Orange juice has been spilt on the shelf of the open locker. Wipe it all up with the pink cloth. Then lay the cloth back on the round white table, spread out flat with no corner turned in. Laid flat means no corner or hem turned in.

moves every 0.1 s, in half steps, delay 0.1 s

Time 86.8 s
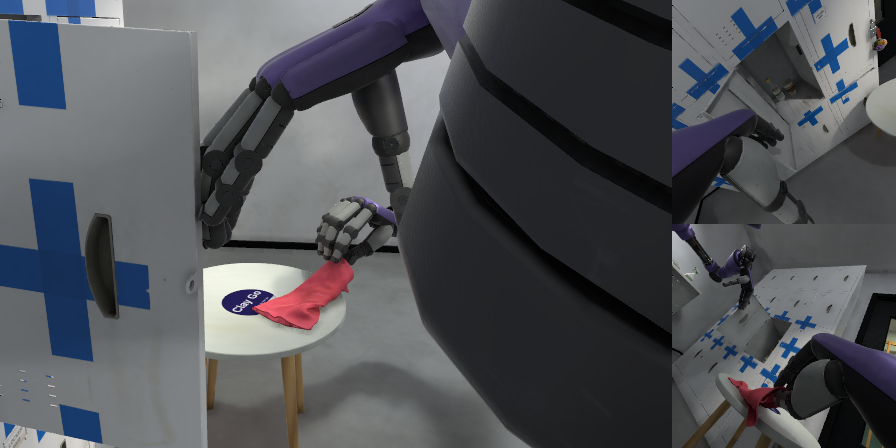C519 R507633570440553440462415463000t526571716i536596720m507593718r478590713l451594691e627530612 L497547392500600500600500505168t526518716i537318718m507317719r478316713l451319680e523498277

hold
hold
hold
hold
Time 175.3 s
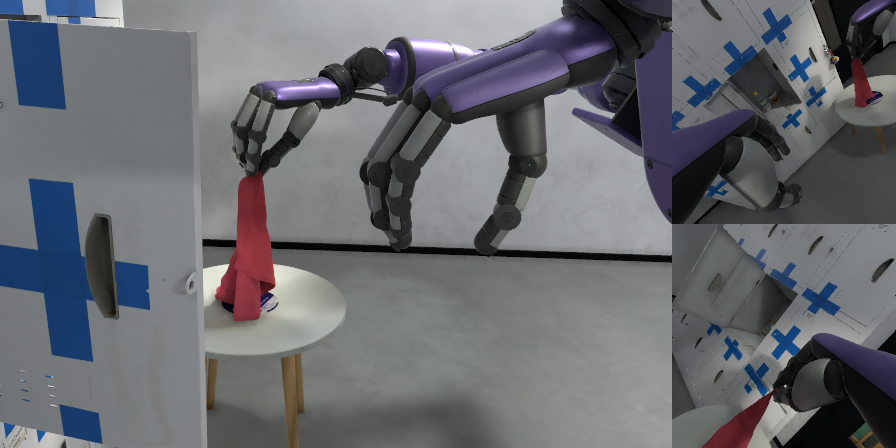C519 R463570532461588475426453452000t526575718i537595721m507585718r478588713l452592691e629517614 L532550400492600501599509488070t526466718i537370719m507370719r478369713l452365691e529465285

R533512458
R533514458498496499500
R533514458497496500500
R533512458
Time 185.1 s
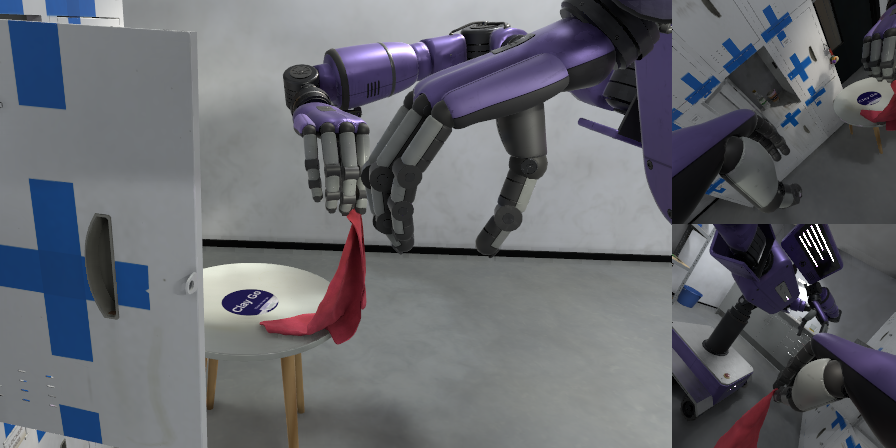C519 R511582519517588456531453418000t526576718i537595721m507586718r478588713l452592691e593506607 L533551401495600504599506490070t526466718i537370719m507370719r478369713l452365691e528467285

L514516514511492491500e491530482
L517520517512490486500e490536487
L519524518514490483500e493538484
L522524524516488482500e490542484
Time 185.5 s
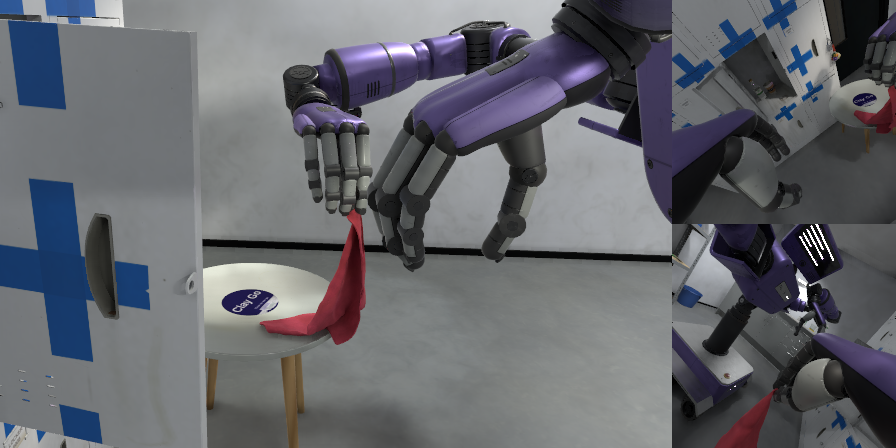C519 R511582519517588456531453418000t526576718i537595721m507586718r478588713l452592691e593506607 L537556405504599512600496497070t526466718i537370719m507370719r478369713l452365691e527470284

L523526525517486480500e490544487
L525526529517484477500e489546485
L528528529518482476500e490548487
L531530532519478471500e490550484
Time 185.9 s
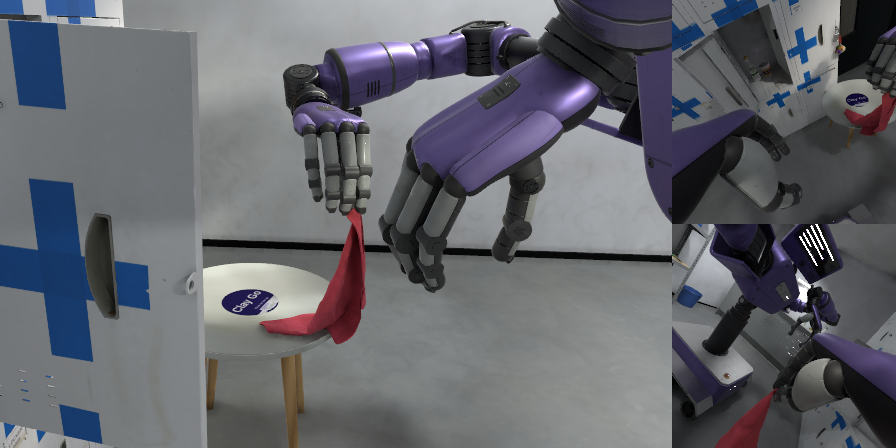C519 R511581519517588456531453418000t526576718i537595721m507586718r478588713l452592691e593505607 L543562412518595526597479508070t526466718i537370719m507370719r478369713l452365691e525477284

L532528533520476470500e490556481
L533526536522474468500e491558482
L534526537520472467500e491556482
L537524540518470463500e492556485
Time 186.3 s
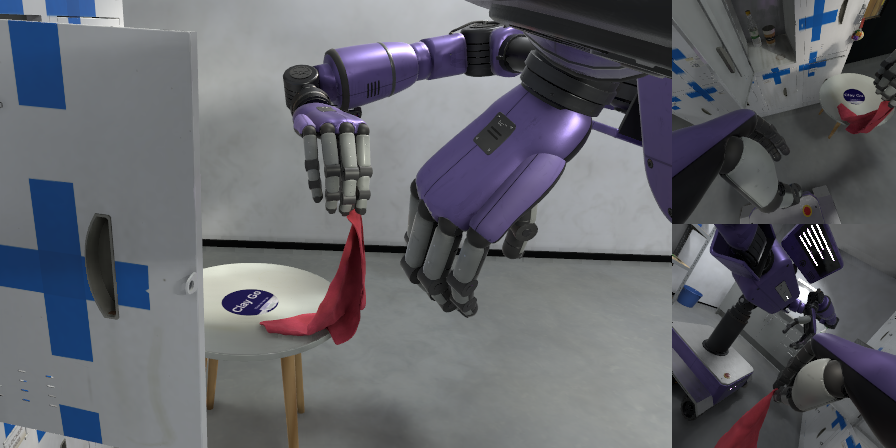C519 R511581519517588456531453418000t526576718i537595721m507586718r478588713l452592691e593505607 L551568422533583545586454522070t526466718i537370719m507370719r478369713l452365691e523485284

L536524541520468462500e493562484
L536524541519466459500e494568482
L534520540516464456500e494572482
L533516541515460455500e496570483
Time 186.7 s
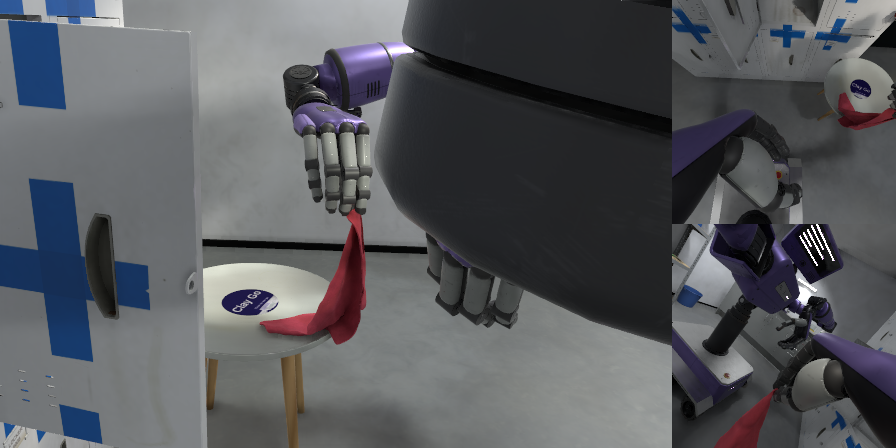C519 R511581519517588456531453418000t526576718i537595721m507586718r478588713l452592691e593506607 L559572432541564565559427534070t526466718i537370719m507370719r478369713l452366691e521497283

L532516543513458451500e499568486
L530516541511458449500e500570484
L526516540510458448500e501574483
L523514541507456446500e501576483
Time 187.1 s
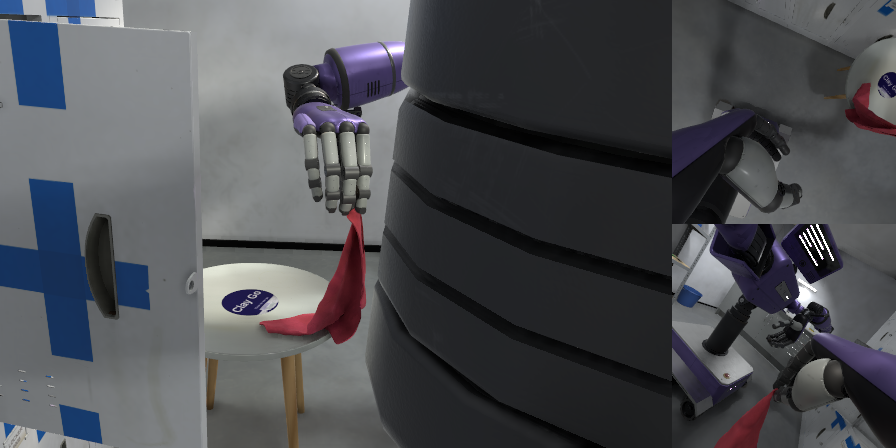C519 R511582519517588456531453418000t526576718i537595721m507586718r478588713l452592691e593505607 L565574443536542583514409540070t526466718i537370719m507370719r478369713l452366691e521509283

L522512539505454441500e506578487
L519512537504454440500e509578484
L513514537502454439500e510578485
L511516536499456439500e512582486
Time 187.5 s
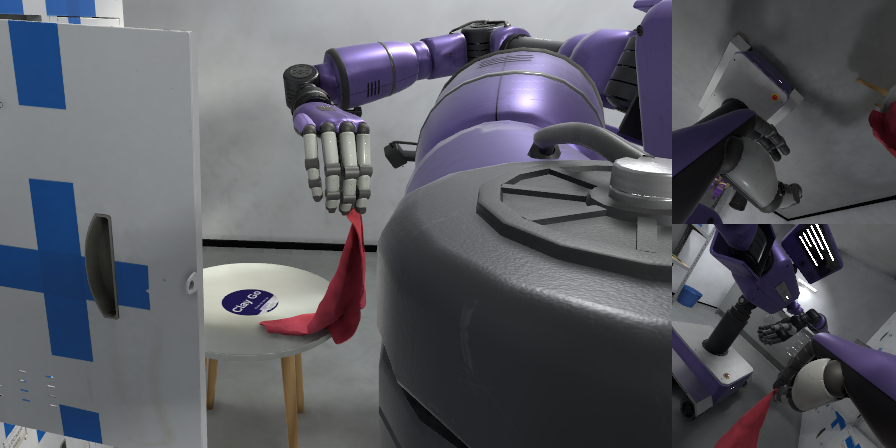C519 R511581519517588456531453418000t526576718i537595721m507586718r478588713l452592691e593505607 L567577452518528594458415533070t526466718i537370719m507370719r478369713l452366691e521522282

L510516535496456436500e515584489
L507516532496456434500e519584487
L505518531494458432500e520586486
L501518533494460432500e522590490
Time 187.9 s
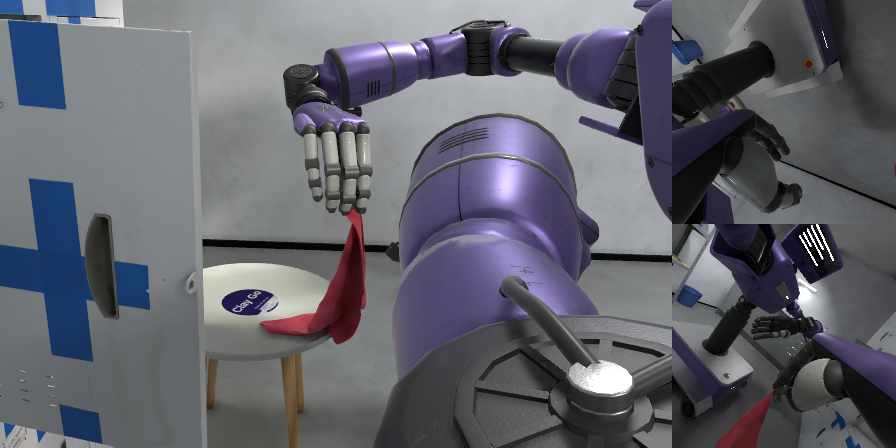C519 R511582519517588456531453418000t526576718i537595721m507586718r478588713l452592691e593505607 L567580460497528596414450512070t526466718i537370719m507370719r478369713l452366691e523535281

L500516534494460430500
L496512536496460428500
L493506539498460428500
L488500545501458425500
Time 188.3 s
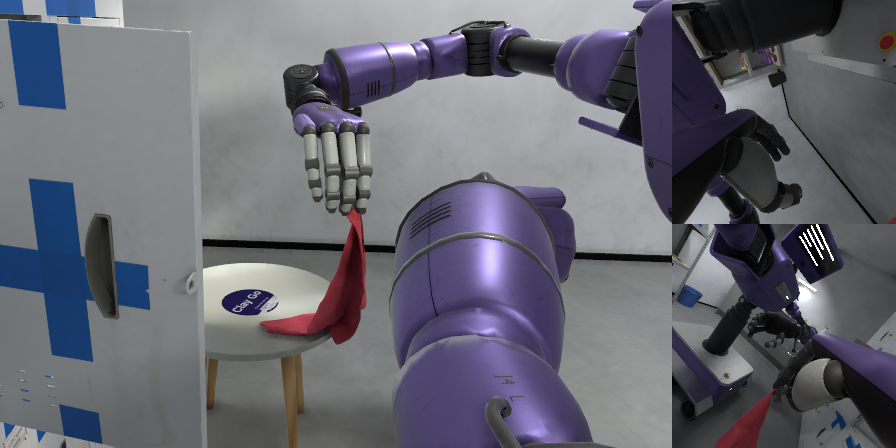C519 R511581519517588456531453418000t526576718i537595721m507586718r478588713l452592691e593505607 L565584468485539591402503483070t526466718i537370719m507370719r478369713l452366691e527548282

L480494548502458423500
L473492548507460424500
L466492547508462426500e557628504
L461496543510462427500e563630506
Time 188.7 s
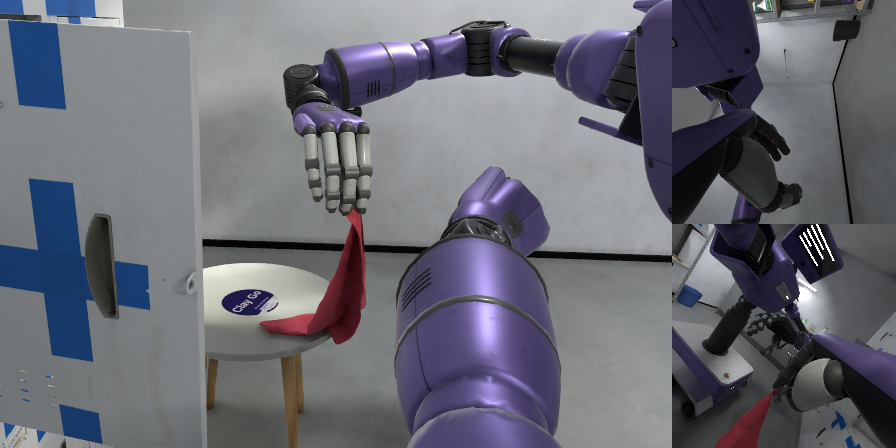C519 R511581519517588456531453418000t526576718i537595721m507586718r478588713l452592691e593506607 L559584478484549586431556455070t526466718i537370719m507370719r478369713l452366691e531561284

L456500536510462430500
L453506528510464430500
L451514524511466431500e571618505
L446522520512466434500
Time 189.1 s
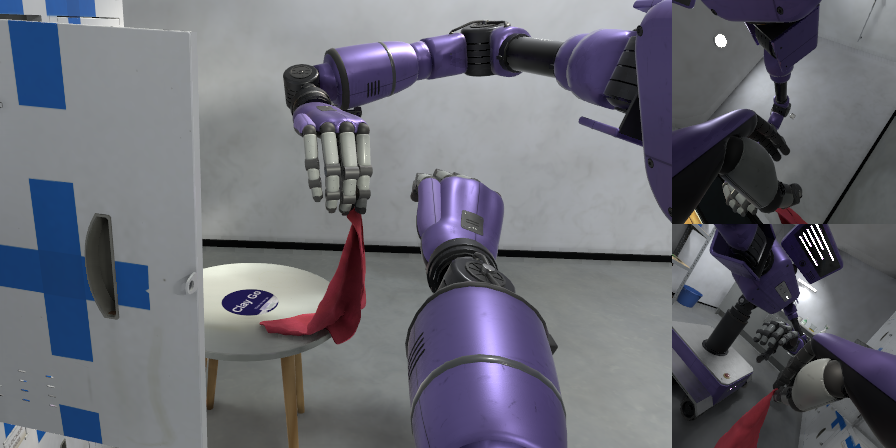C519 R511582519517588456531453418000t526576718i537595721m507586718r478588713l452592691e593505607 L548587484490553584485583446070t526466718i537370719m507370719r478369713l452366691e538575286

L449528514511466438500e570602510
L449534507511466441500e566590509
L451540503511466444500e562580511
L453546500510468445500e559570511
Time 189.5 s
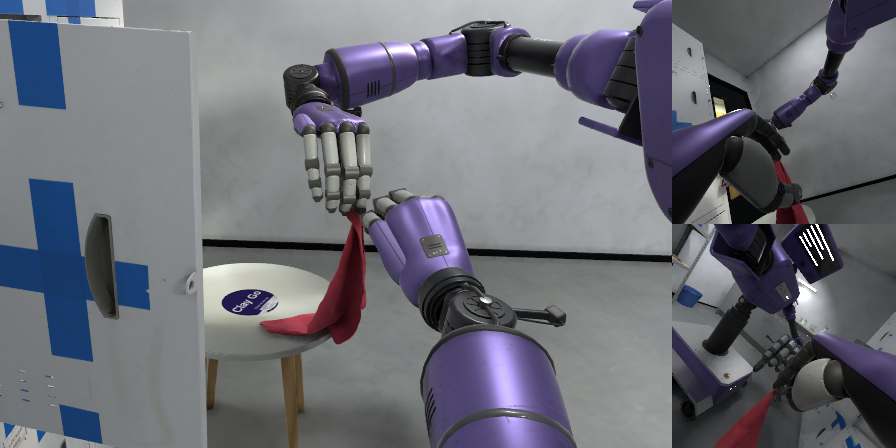C519 R511582519517588456531453418000t526576718i537595721m507586718r478588713l452592691e593506607 L537594486495551586538581455070t526466718i537370719m507370719r478369713l452366691e548590288

L457550498510468448500e553560511
L460550492509470452500e548552512
L465552489508472457500e543546511
L466554487508472460500e538538511
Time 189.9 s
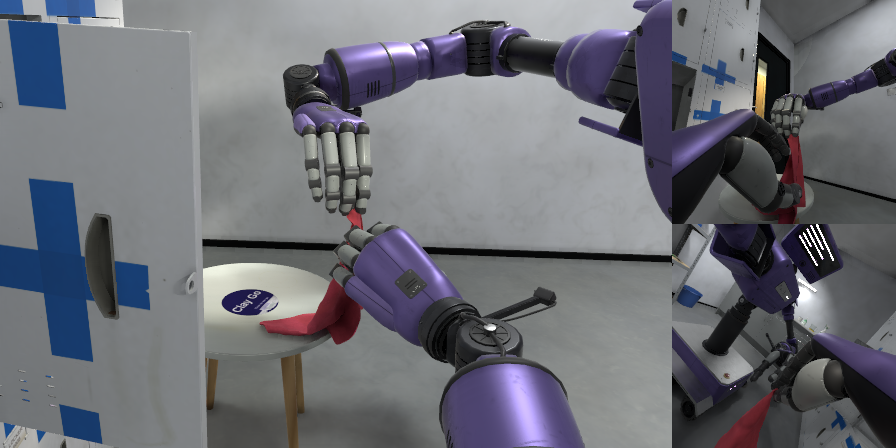C519 R511582519517588456531453418000t526576718i537595721m507586718r478588713l452592691e593505607 L528605485497546589575560472070t526466718i537370719m507370719r478369713l452366691e558600290

L472554487505474463500e535534511
L476554485504476467500e531528510
L482550484505478470500e523522509
L485546484504480474500e522520508
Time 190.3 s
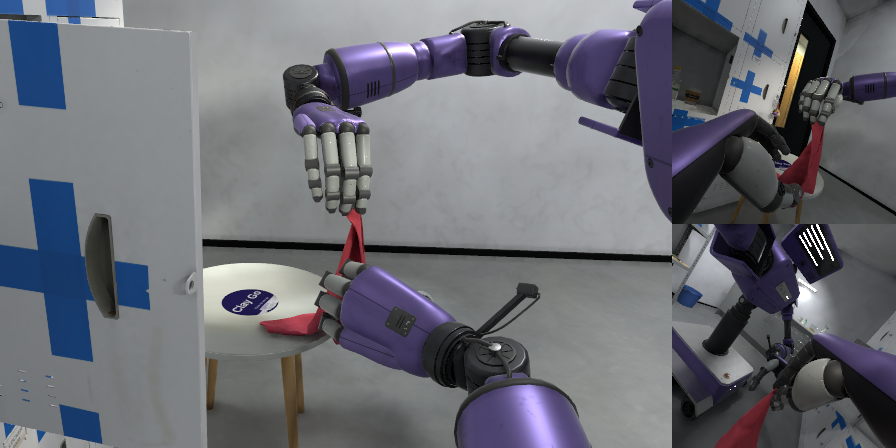C519 R511581519517588456531453418000t526576718i537595721m507586718r478588713l452592691e593505607 L522617482493542591592538489070t526466718i537370719m507370719r478369713l452366691e565607292

L489542485502482476500e519516508
L490536487501484480500e515512507
L493530489500486484500e510510506
L495526490500490487500e506506505
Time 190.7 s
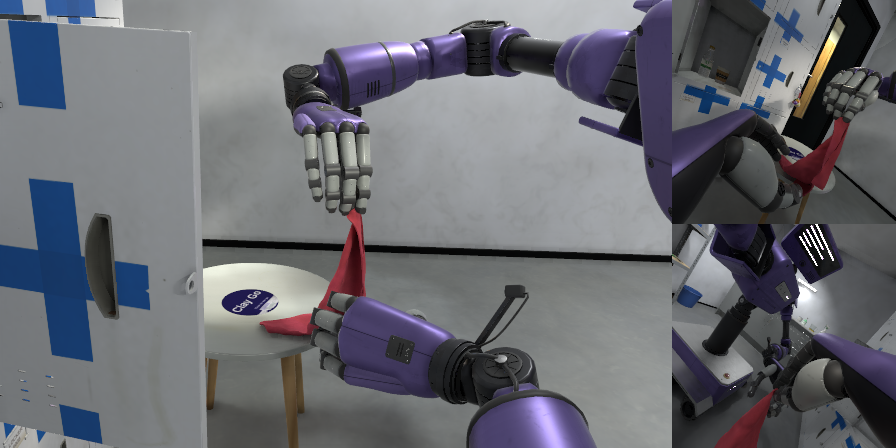C519 R511581519517588456531453418000t526576718i537595721m507586718r478588713l452592691e593505607 L519625478489541591597522502070t526466718i537370719m507370719r478369713l452366691e569611293

L498520493501492490500e505504504
L500514494501494493500e502502504
L500508497500496494500e499500502
hold
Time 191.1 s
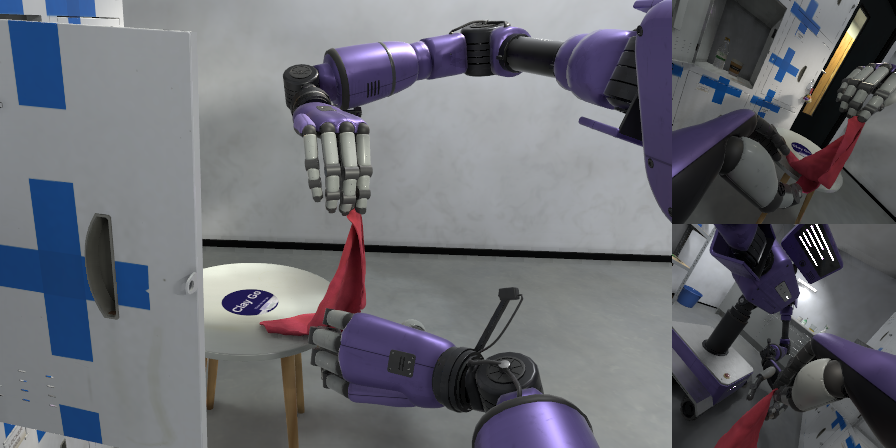C519 R511582519517588456531453418000t526576718i537595721m507586718r478588713l452592691e593505607 L518629477487540591599515507070t526466718i537370719m507370719r478369713l452366691e571612294

hold
hold
hold
hold
R505498491500498500500
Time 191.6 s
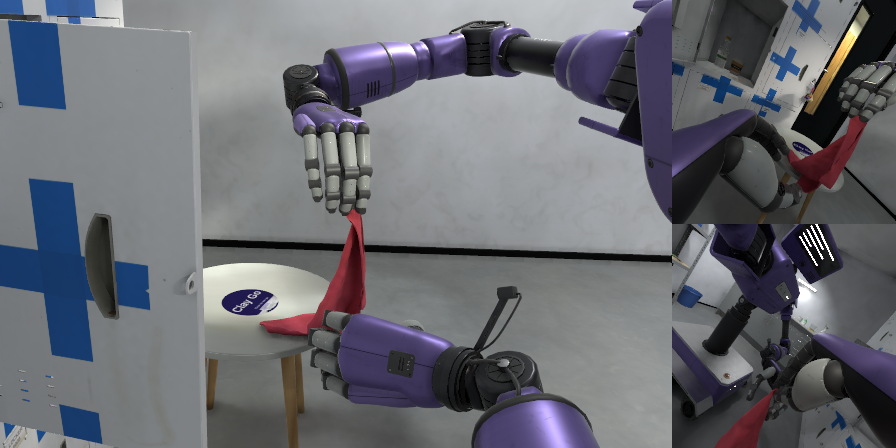C519 R511582519517588456531453418000t526576718i537595721m507586718r478588713l452592691e593505607 L518629477487541591599515507070t526466718i537370719m507370719r478369713l452366691e570612294

R506498481500494500500
R507498477500492500500
R507496477500492500500
R507496477500494500500
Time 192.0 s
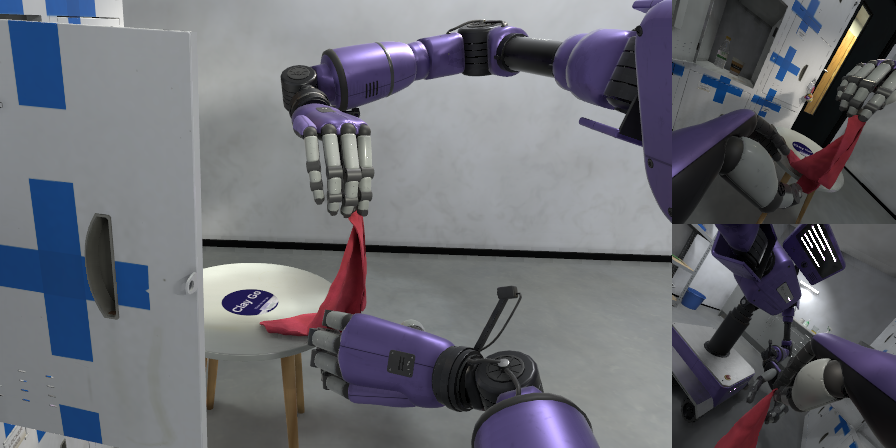C519 R512582516519588457535453419000t526576718i537595721m507586718r478588713l452592691e590505606 L518629477487541590599515507070t526466718i537370719m507370719r478369713l452366691e570612294

R507496477500494500500
R507498477499494502500e460506485
R505498478499494502500e466514487
R506498487
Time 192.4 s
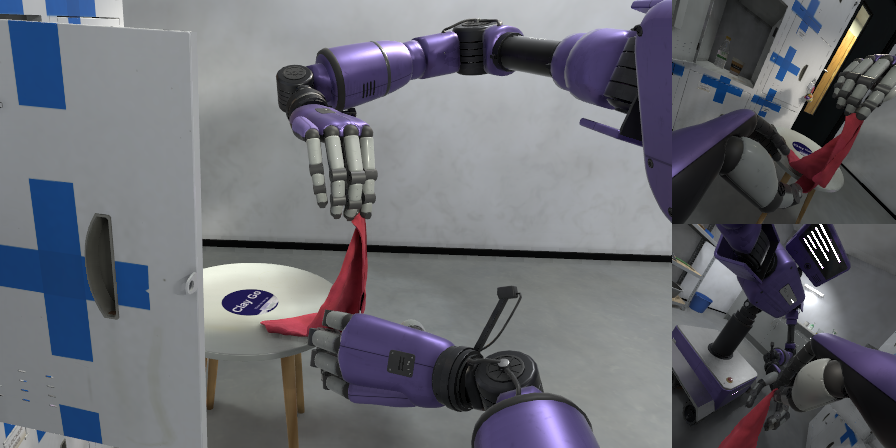C519 R513582511521588458539453421000t526576718i537595721m507586718r478588713l452592691e587506605 L518629477487541590599515507070t526466718i537370719m507370719r478369713l452366691e570612294

hold
hold
hold
hold
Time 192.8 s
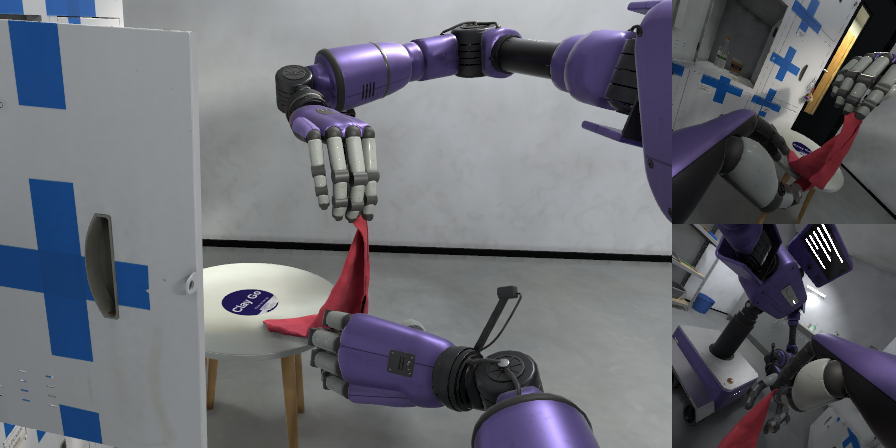C519 R514581510521588458540453421000t526576718i537595721m507586718r478588713l452592691e587506605 L518629477487541590599515507070t526466718i537370719m507370719r478369713l452366691e570612294

hold
R500496500
hold
R501496498500498500500
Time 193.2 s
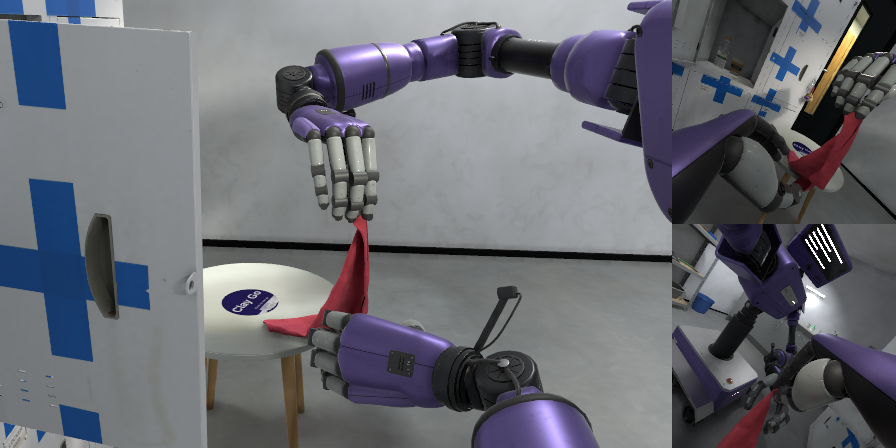C519 R513581510521588458540453421000t526576718i537595721m507586718r478588713l452592691e587506605 L518629477487541590599515507070t526466718i537370719m507370719r478369713l452366691e570612294

hold
hold
hold
hold
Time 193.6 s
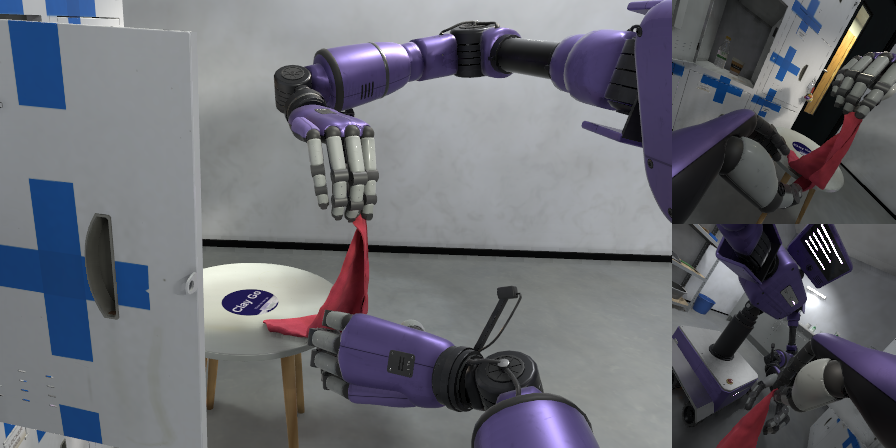C519 R513581509522588458540453422000t526576718i537595721m507586718r478588713l452592691e586506605 L518629477487541591599515507070t526466718i537370719m507370719r478369713l452366691e570612294

hold
hold
hold
hold
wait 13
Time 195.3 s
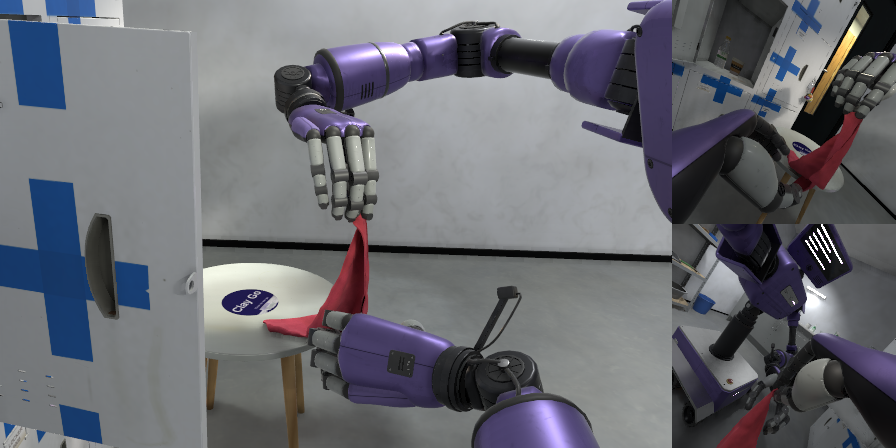C519 R513581509522588458540453422000t526576718i537595721m507586718r478588713l452592691e586506605 L518629477487541590599515507070t526466718i537370719m507370719r478369713l452366691e570612294

hold
hold
hold
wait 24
L499496520502510501500t500498500i500502500m500502500r500502500l500502500
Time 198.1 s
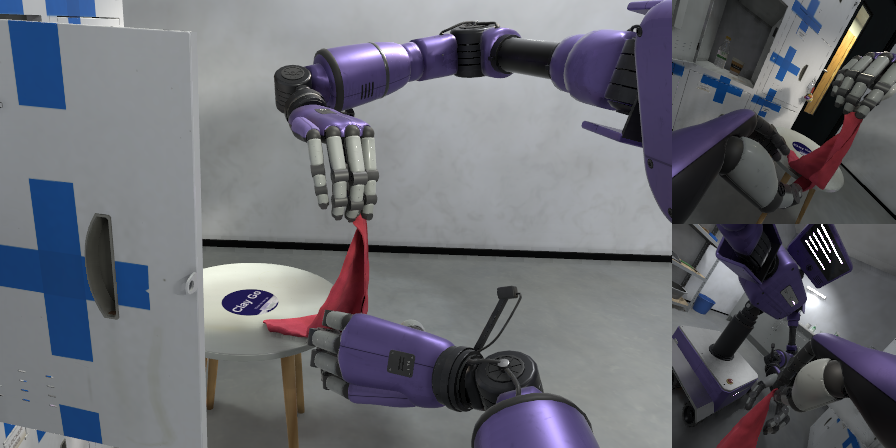C519 R513581509522588458540453422000t526576718i537595721m507586718r478588713l452592691e586506605 L518629477487541590599515507070t526466718i537370719m507370719r478369713l452366691e570612294

L496494541504520501500t500491500i500509500m500509500r500509500l500509500e464474511
R502498501 L493494549503524500500t500488500i500512500m500512500r500512500l500512500e455466517
L495496543503522500500t500497500i500502500m500501500r500506500l500505500e456468518
L497496537502516501500t501489498i500505499m500502499r500505500l500505500
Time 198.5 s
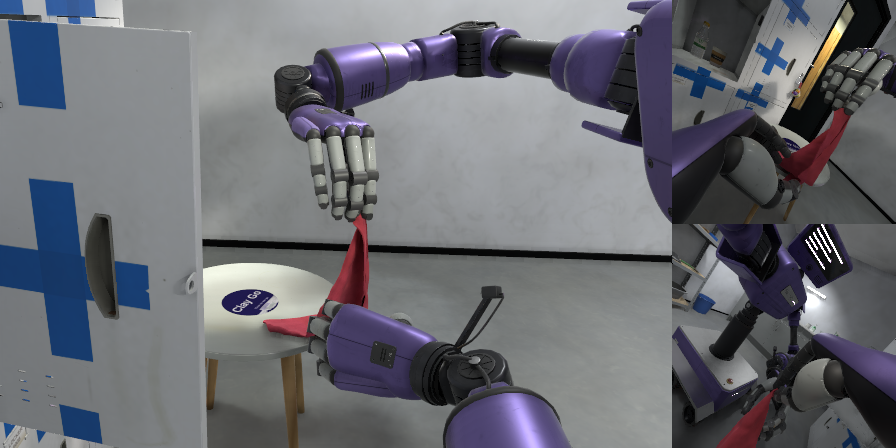C519 R513581510521588458540453422000t526576718i537595721m507586718r478588713l452592691e586506605 L518628487503538593598516491051t527456718i537380719m507379719r478380713l452376691e562606297

L498500533500510500500t500497500i500505500m500505500r500504500l500504500
L501502527i500504500m500505500
L502506523t499500501i500502500m500504500
L505506522t500492498i500504499e506506526
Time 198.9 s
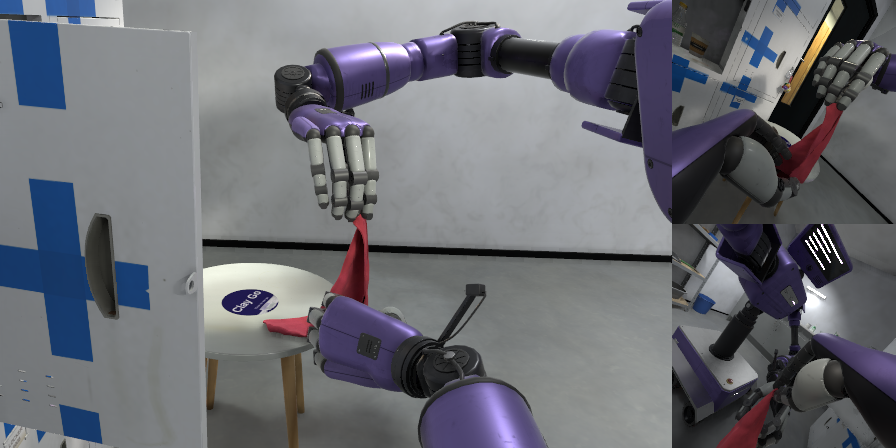C519 R513581510521588458540453422000t526576718i537595721m507586718r478588713l452592691e586506605 L518630494508537592598516486043t527453718i537384719m507383719r478384713l451380691e560605302

L505506522t500498500i500503500m500503500r500502500l500503500e506506526
L503506518t500498500i500501500m500501500e505504522
L503504515t501490498i500504499m500503499
Lt500499500i500501500m500501500
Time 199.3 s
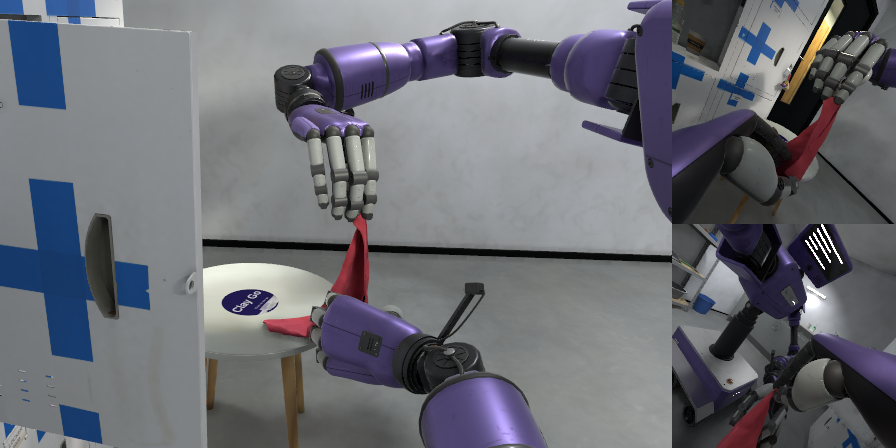C519 R513581510522588458540453422000t526576718i537595721m507586718r478588713l452592691e586506605 L519631498507537593598516486033t527446716i537388719m507386719r478386713l451383691e561606307

L500500500t500493498i500504499m500503499
Lt499503501i500498501m500499501
Lt500496499i500501500m500501500r500505500l501504500
Lt499502502i500501501m500503501
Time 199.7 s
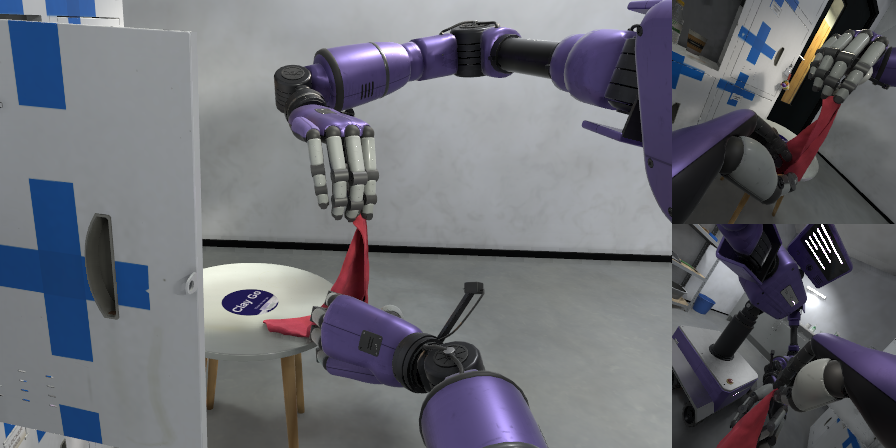C519 R513581510522588458540453422000t526576718i537595721m507586718r478588713l452592691e586506605 L518631498507537592598516487029t527443716i537389719m507387719r478387713l452384691e561606307

Li500503501l500503500
Lt500501501i500501500m500501500
Lt501489497i500506498m500503499r500505500l500505500
Lt500496500i500505500m500505500
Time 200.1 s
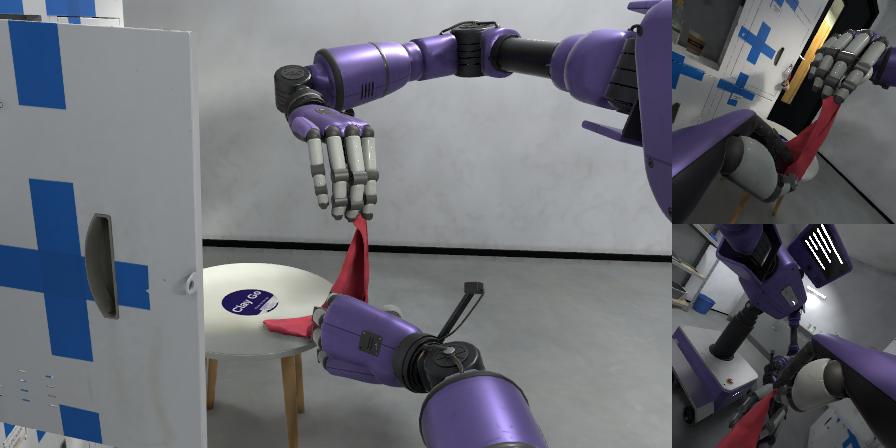C519 R513581510522588458540453422000t526576718i537595721m507586718r478588713l452592691e586506605 L518631498507538592598516487023t527441717i537393719m507390719r478392713l452388691e561606307

Li500502501
Lt499506502i500498501m500499501
Lt501492498i500504499m500502499
Lt500501500i500501500m500501500
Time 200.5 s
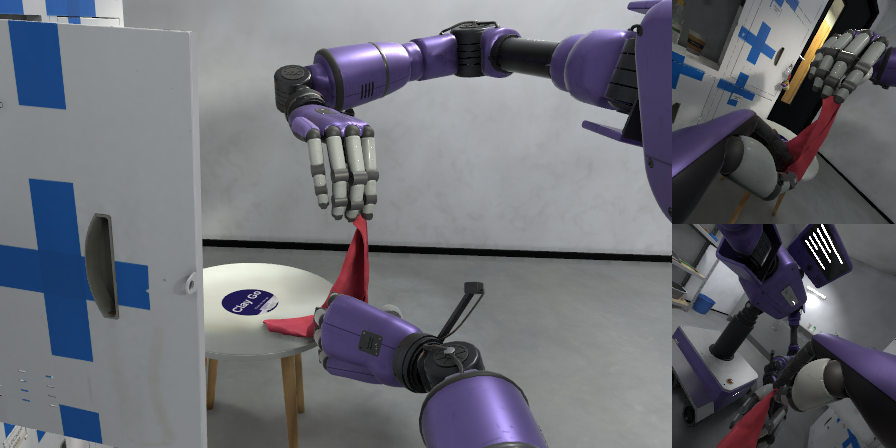C519 R513581510522588458540453422000t526576718i537595721m507586718r478588713l452592691e586506605 L518631498507538592598516487019t526439717i537395719m507394719r478395713l452391691e561606307

Lt500495499i500504499m500503499r500504500l500505500
Lt499501501i500502500m500502500r500503500l500503500
Lt500498501i500504500m500504500r500503500l500503500
Lt500499501m500504501
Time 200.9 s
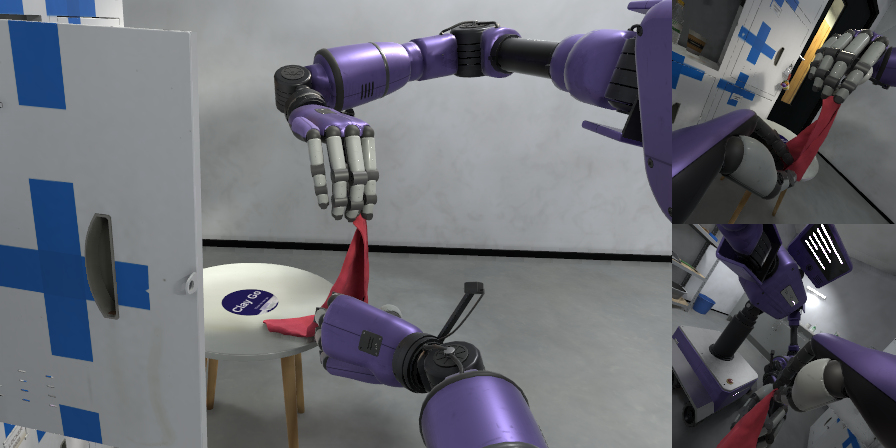C519 R513581510522588458540453422000t526576718i537595721m507586718r478588713l452592691e586506605 L518631498507538592598516487013t526437717i537399719m507397719r478399713l452395691e561606307

Lt500496499m500501500r500501500
Lt501485496i499507498m500503499
Lt500497500i500501500m500501500r500505500l500505500
Lt501494498i500503499m500503499
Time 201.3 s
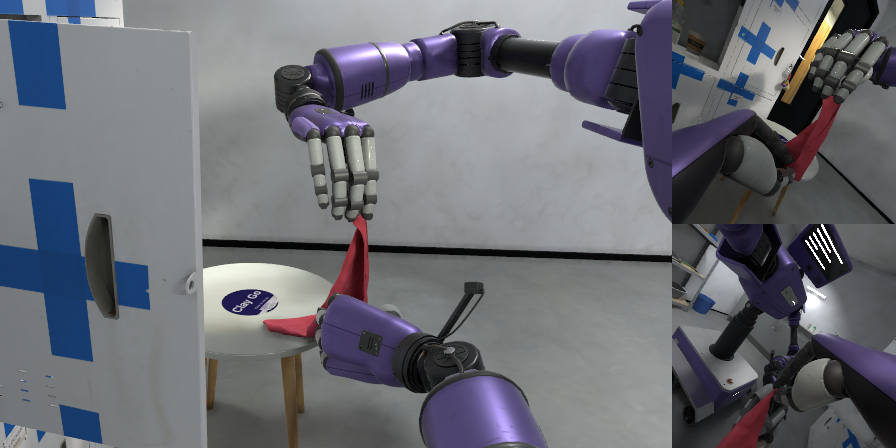C519 R513581510522588458540453422000t526576718i537595721m507586718r478588713l452592691e586506605 L518631498507538592598516487000t527429716i536403718m507401719r478401713l452397691e561606307

Lt499507502i500497501m500504501r500505500l500505500
Lr500505500l500505500
Lm500504501r500505500l500505500
Lt500502500m500506499r500505500l500506500
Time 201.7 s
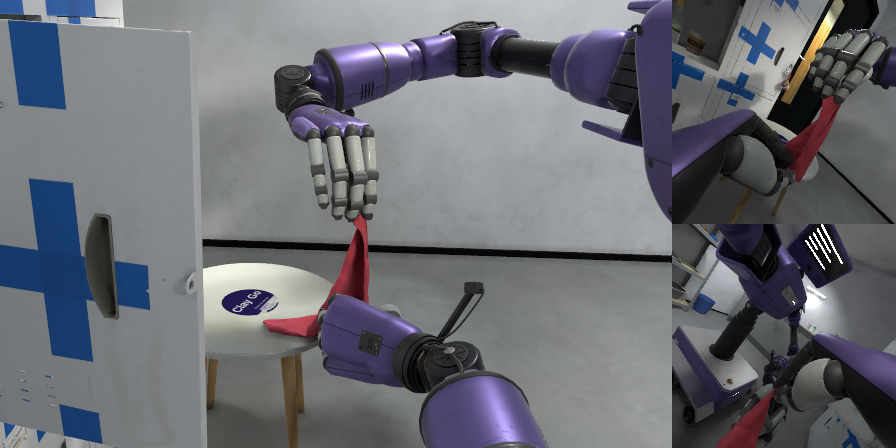C519 R513581510522588458540453422000t526576718i537595721m507586718r478588713l452592691e586506605 L518631498507538592598516487006t526435718i536401719m507405720r478408713l451405691e561606307

Lm500506499r500504500
Lm500505500
Lt501488497i500505498m500501499r500497500l501496500
Lt502478493i500511496m500502497r500498500l501497500
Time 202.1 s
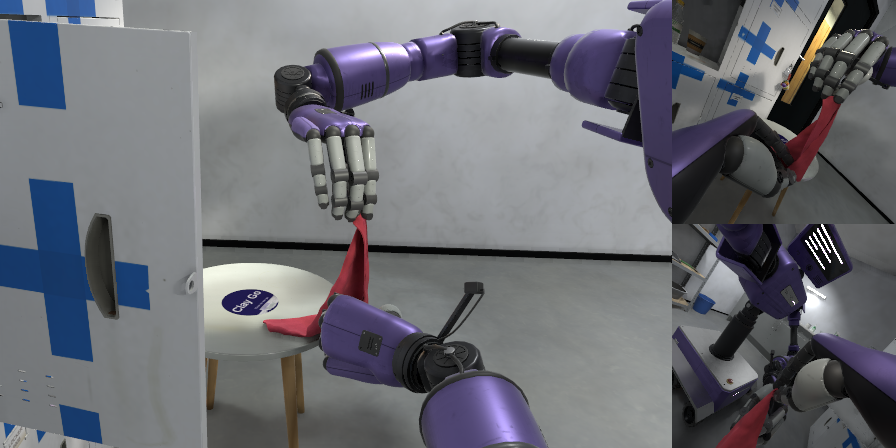C519 R513581510522588458540453422000t526576718i537595721m507586718r478588713l452592691e586506605 L518631498507538592598516487000t526433717i536402719m507412719r478411713l452407691e561606307

Lt503473491i499514496m501504497l500499500
Li499512496
L500498500
Lt502478491i499513495m500506497r500501500l500501500
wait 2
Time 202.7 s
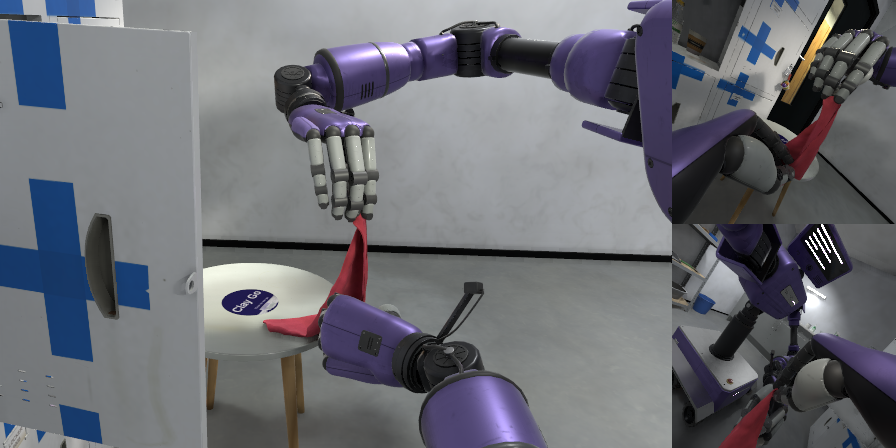C519 R513581510522588458540453422000t526576718i537595721m507586718r478588713l452592691e586506605 L518631498507538592598516487000t527427716i536403719m507411718r478410713l452407691e561606307

hold
hold
hold
hold
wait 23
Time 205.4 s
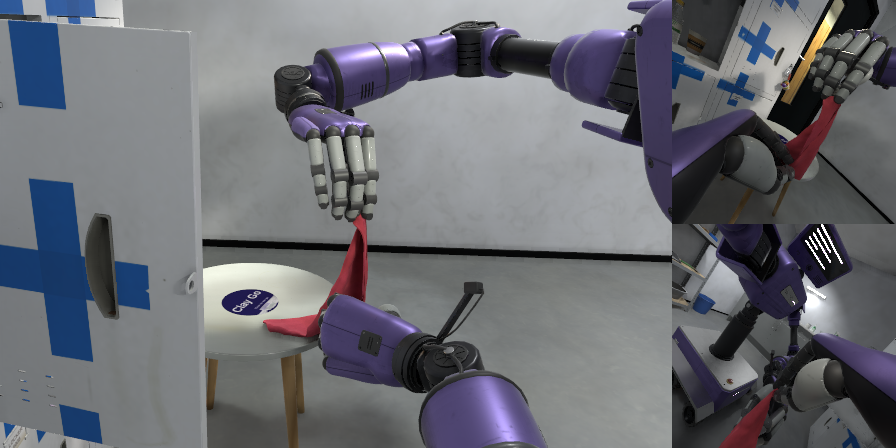C519 R513581510522588458540453422000t526576718i537595721m507586718r478588713l452592691e586506605 L518631498507538592598516487000t527427716i536403719m507411718r478410713l452407691e561606307

hold
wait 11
Re478516492
hold
Re482520493
